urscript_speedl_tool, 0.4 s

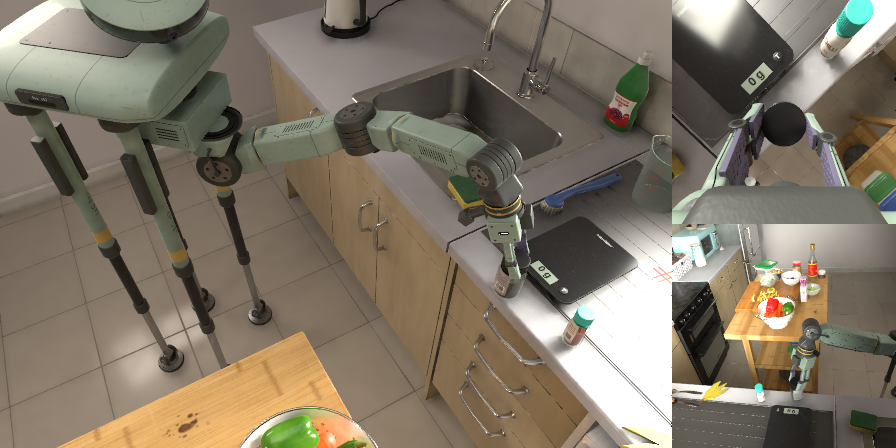R 325 824 643, 33 94 -10, -29 0 -96, 49. Camera 922, -3 74 67, 100 4 0

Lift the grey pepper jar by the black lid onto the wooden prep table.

speedl(in_tool([0.010, 0.002, -0.023, 0.00, 0.00, 0.00]), a=5)
rq_move(170)
